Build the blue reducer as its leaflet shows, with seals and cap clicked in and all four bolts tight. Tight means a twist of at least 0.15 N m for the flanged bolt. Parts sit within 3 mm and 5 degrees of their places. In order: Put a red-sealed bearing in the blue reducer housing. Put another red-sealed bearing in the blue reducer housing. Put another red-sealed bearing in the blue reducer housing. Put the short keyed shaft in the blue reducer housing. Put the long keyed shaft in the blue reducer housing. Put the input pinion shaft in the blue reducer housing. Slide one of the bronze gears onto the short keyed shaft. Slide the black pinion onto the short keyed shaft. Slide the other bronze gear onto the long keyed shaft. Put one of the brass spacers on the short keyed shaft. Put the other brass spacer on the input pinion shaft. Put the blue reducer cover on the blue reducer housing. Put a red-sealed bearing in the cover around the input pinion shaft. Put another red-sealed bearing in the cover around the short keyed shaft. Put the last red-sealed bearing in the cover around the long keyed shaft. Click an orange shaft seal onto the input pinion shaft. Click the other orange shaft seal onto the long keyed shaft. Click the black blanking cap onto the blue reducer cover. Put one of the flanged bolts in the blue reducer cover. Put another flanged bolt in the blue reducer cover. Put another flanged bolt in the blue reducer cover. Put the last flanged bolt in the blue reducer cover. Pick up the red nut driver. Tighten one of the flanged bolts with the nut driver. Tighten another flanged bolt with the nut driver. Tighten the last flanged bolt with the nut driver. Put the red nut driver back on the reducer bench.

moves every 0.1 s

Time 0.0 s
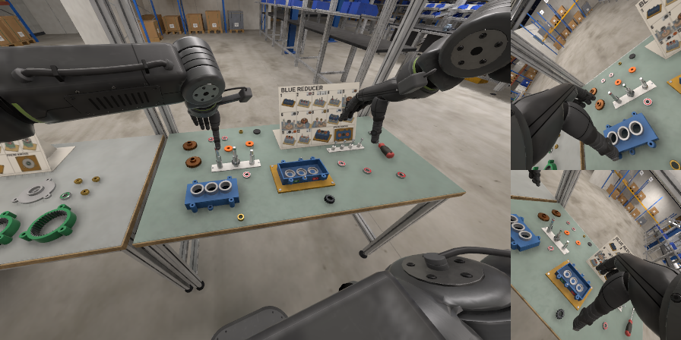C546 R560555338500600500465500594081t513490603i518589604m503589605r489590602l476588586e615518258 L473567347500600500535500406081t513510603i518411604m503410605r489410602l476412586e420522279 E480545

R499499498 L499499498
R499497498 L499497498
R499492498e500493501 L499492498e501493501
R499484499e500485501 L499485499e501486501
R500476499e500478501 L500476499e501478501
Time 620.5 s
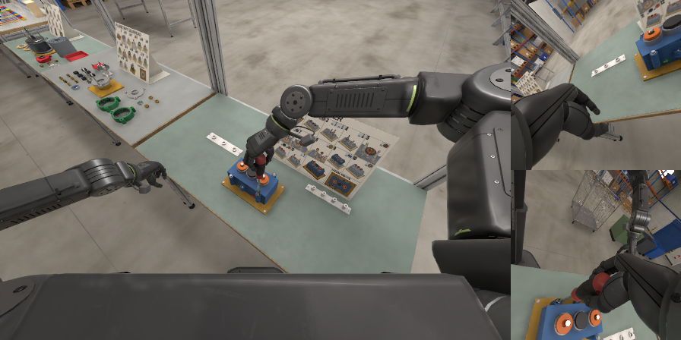C556 R504604324503600501403503475023t512521604i521557605m505556604r492534553l482533547e589542305 L420629325500600500483500401010t513476605i513444606m505463562r491466555l482467550e372558247 E500556

R499499499501563502500r500500498e502440483
R500499498500554503500t504525491r500500498l500500498e488438486
R501499496500547502500e489460491
R501500495499545502500r500500498l500501498e500495498
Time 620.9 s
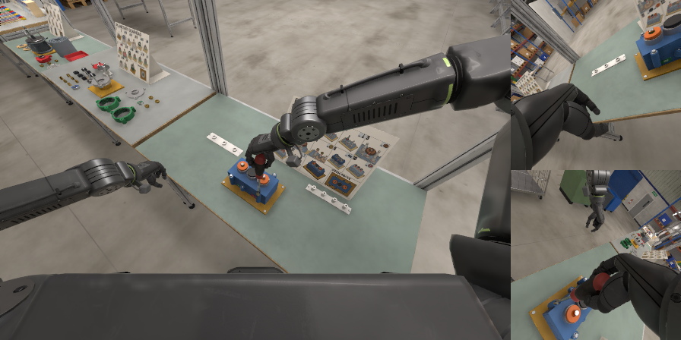C556 R505604324502600500407502535023t512521604i520557605m505556605r492534550l482534545e589524300 L420630325500600500483500401010t513476605i513444606m505463562r491466555l482467550e373559247 E500556

R501500497500552501500e503519506
R501499500501562501500r500501498l500501498
R501499502502570501500e473516519
R500499501503570501500e455500520
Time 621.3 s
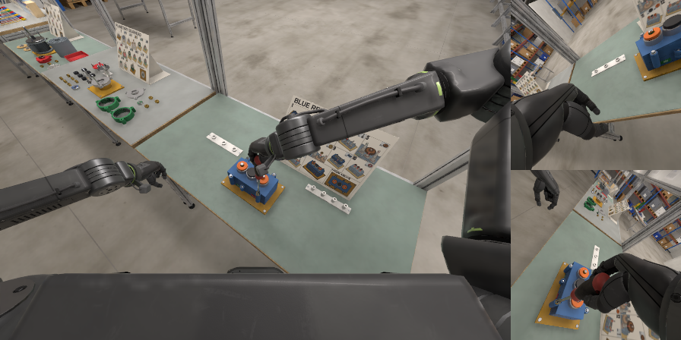C556 R504604324501600498450502586023t512521604i520557605m505556605r492535548l482535543e587530303 L420630325500600500483500401010t513476605i513444606m505463562r491466555l482467550e372559247 E500556

R499499500503552501500
Rr500501499
hold
hold
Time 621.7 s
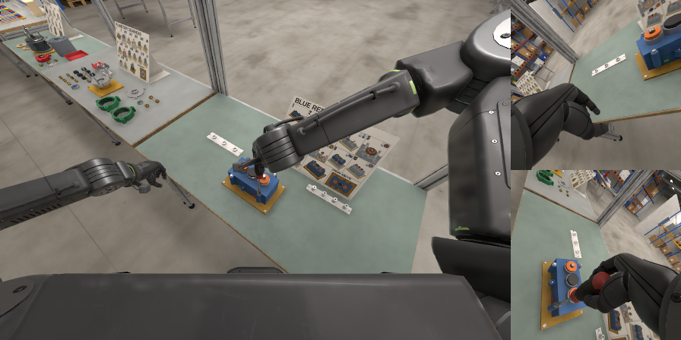C556 R504604324500600500482500598023t512521604i520557605m505556605r492535547l482535543e579528306 L421630325500600500483500401010t513476605i513444606m505463562r491466555l482467550e373558247 E500556

R503499499
hold
Rt502512497i499493498m500494498
R500499499500498500500t499500500i500499500m500499500
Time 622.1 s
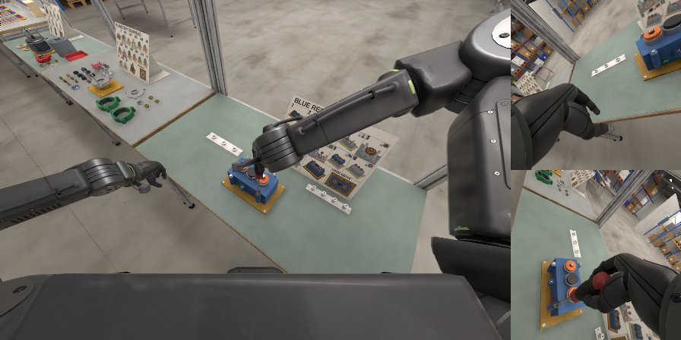C556 R504604324500600500482500598024t512521604i520558605m505556605r492535547l482535543e578528307 L420629325500600500483500401010t513476605i513444606m505463562r491466555l482467550e373558247 E500556

R501500499500496500500t500499500i500501500m500501500e502498499
R502500499500494500500t500499500i500502500m500502500e503497498
R502500499500483500500t500499500i500502500m500502500
R502500498500464500500t500498500i500503500m500503500
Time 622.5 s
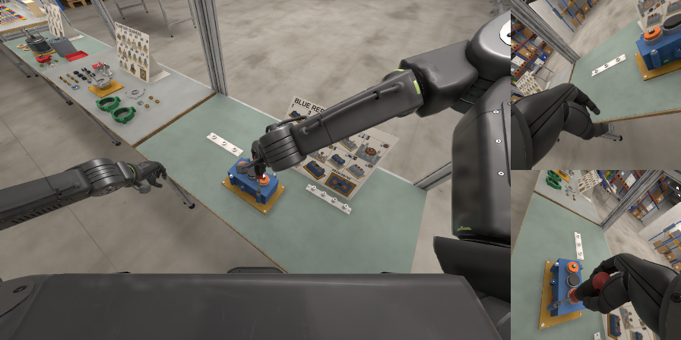C556 R504604324501600500471501596029t512518604i520560605m505559605r492535547l482535543e579528306 L420630325500600500483500401010t513476605i513444606m505463562r491466555l482467550e373559247 E500556

R501500498500446500500t500495500i500505500m500505500r500500501l500500501e535495483
R502500498500435500500r500499505l500498505
R502499498500436501500t500498500i500502500m500503500l500499503
R501497500500445502500r500499503
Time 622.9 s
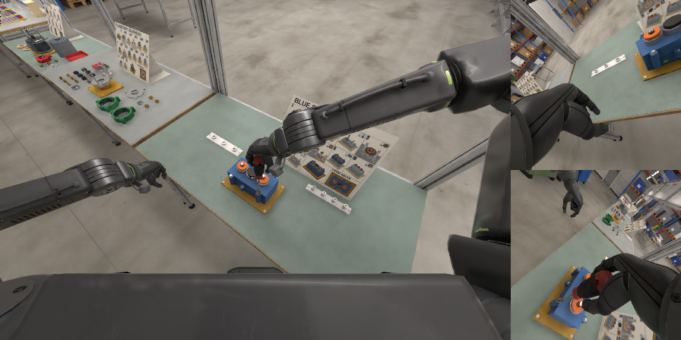C556 R504605323503600499417503556037t512514604i520565605m505564605r492534552l482533547e587524301 L420629325500600500483500401010t513476605i513444606m505463562r491466555l482467550e372558247 E500556

R500496502501455503500r500500502l500500501e501492496
R499496503501459503500e513524503
R499498502500455502500r500500502
R501499500499446501500r500499502l501499503
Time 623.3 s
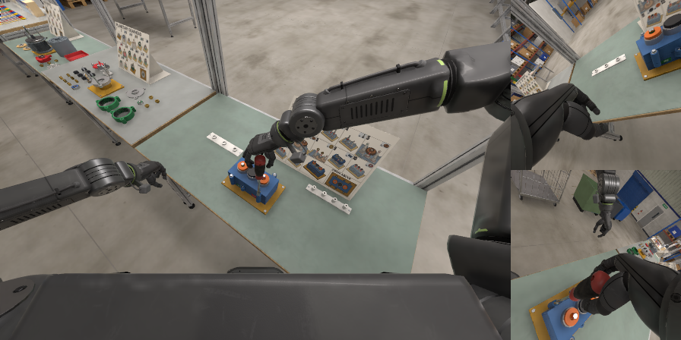C556 R504604325502600501400502510037t512515604i520564605m505564605r492534554l482533548e590527301 L421630325500600500483500401010t513476605i513444606m505463562r491466555l482467550e373559247 E500556

R502499498499438502500e498560517
R501498497499433502500
R500498497499430502500e465533522
R499498497499430501500e454518522
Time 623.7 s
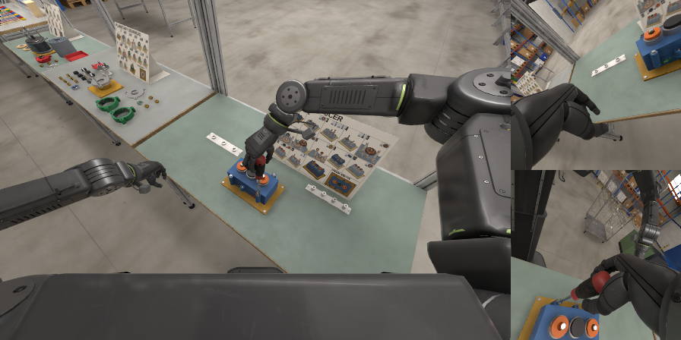C556 R504604324501600501420501440037t512515604i520564605m505564605r492533555l482532550e587544306 L420630325500600500483500401010t513476605i513444606m505463562r491466555l482467550e372559247 E500556

R499499498499445501500
R499499498499466500500
Rt501502500i500498500m500498500e487512505
R502500498500494499500t501505500i500495500m500495500
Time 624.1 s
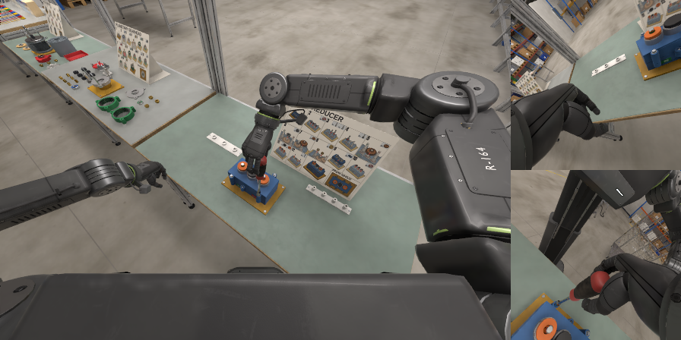C556 R504604324500600500449500414035t512516604i520563605m505563605r492533555l482532550e578547310 L421630325500600500483500401010t513476605i513444606m505463562r491466555l482467550e373558247 E500556

R503500499500496500500m500495500
R502500499500495500500t500504500i500495500m500495500e494501502
Rt500504500i500495500m500495500e495495501
R500499499501514500500t500501500i499499500m500499500
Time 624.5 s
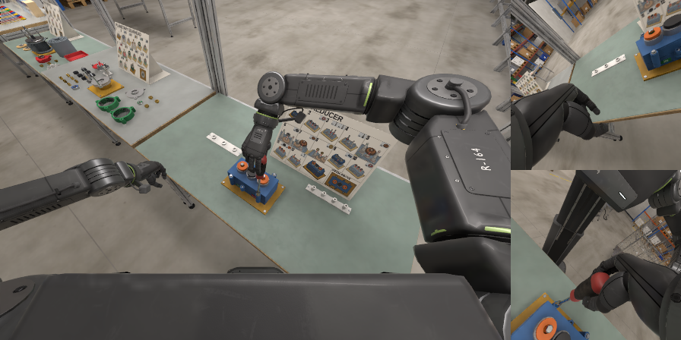C556 R504604324500600500453500412027t513518605i520558606m505558606r492533555l482532550e576548311 L420630325500600500483500401010t513476605i513444606m505463562r491466555l482467550e373558247 E500556

R501500499501539500500t501510498i499496499m500496498r500501499l500501499
R502500499501559500500t502520495i499492498m500492497r500500498l500500498e543487482
R503499498500569500500t503527491i499488496m499488495r500500497
R503499498500571501500t502525491l501500498
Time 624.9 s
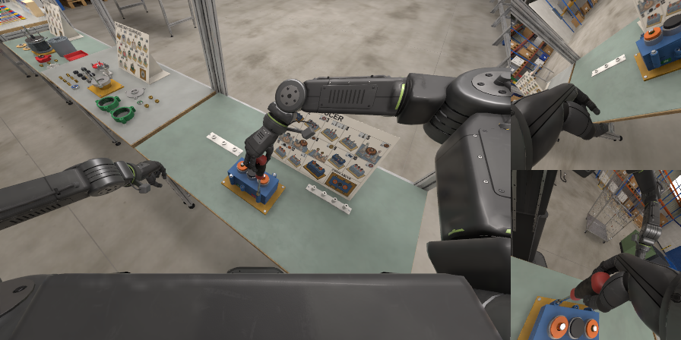C556 R504604324502600501410502456023t513521604i521558605m505557605r492533553l482532548e587544306 L420629325500600500483500401010t513476605i513444606m505463562r491466555l482467550e372558247 E500556

R501499498500569501500t502526491i498486496m499486495r500500498l501500498e521454480
R500499498501563502500r500500498
R500499498501554502500r500500498l500500498e487437486
R501499497500547502500
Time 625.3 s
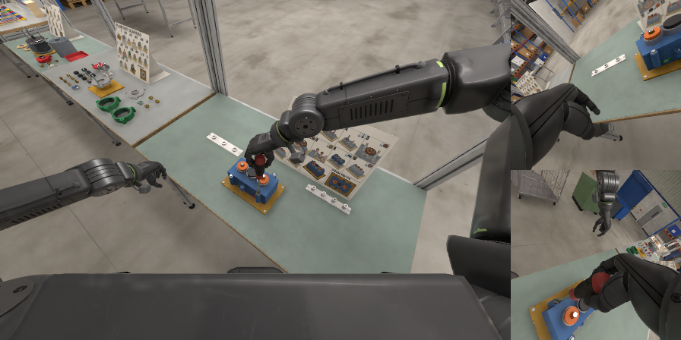C556 R504604325502600501403502524023t513521604i520557605m504556605r492533550l483533546e590528301 L420630325500600500483500401010t513476605i513444606m505463562r491466555l482467550e373559247 E500556

R501499496500545502500m500488495r499500498l500500498
R501500497500552501500
R501499499501562501500t502524492i498488497m500489496r500501498l500501499
R500499501502570502500e476520520
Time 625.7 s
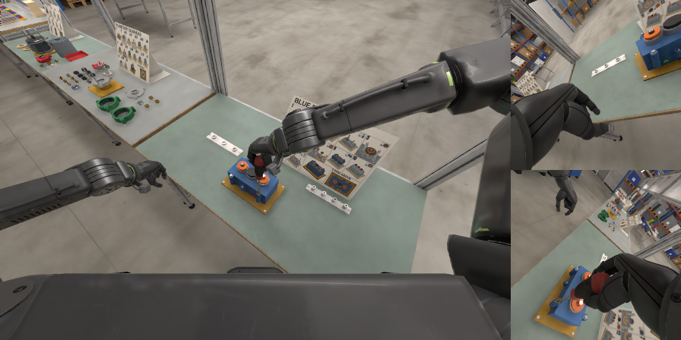C556 R505604324502600498433503575023t513521604i520557605m504556605r492534548l482533544e588525301 L420629325500600500483500401010t513476605i513444606m505463562r491466555l482467550e372559247 E500556

R500499501503570502500e459507521
R499498500503552501500
Rt502522492r499501499l500501499
Rm501490496
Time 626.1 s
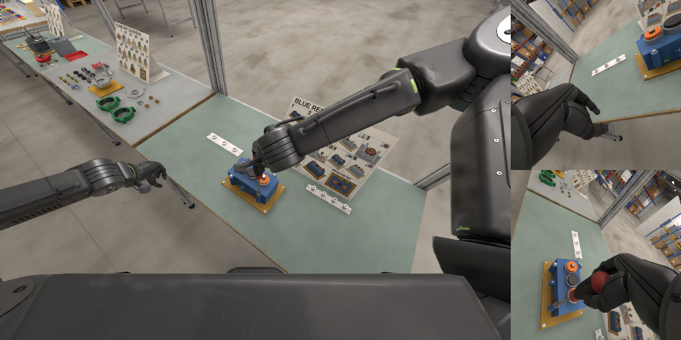C556 R504604324500600500481500598023t512521604i520557605m504557605r492535547l482534543e578527306 L421630325500600500483500401010t513476605i513444606m505463562r491466555l482467550e373559247 E500556

Rt502521493i498489497
Rr500501499l500501499
hold
R501499499500499500500t501511497i499494498m500495498
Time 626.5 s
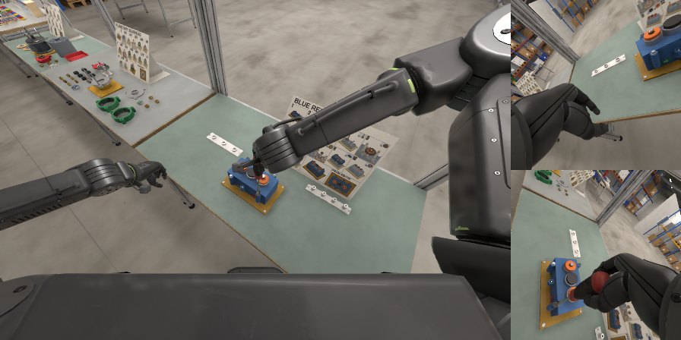C556 R504604324500600500483500599023t512521604i520558605m505557605r492536547l482535542e577527306 L420630325500600500483500401010t513476605i513444606m505463562r491466555l482467550e372559247 E500556

R500500499500497500500t500501500i501500500m499500500r500499501l500499501
R501500499500496500500t500499500i500501500m500501500
R501500498500495500500t500499500i500501500m500501500
R502500498500483500500t500498500i500502500m500502500
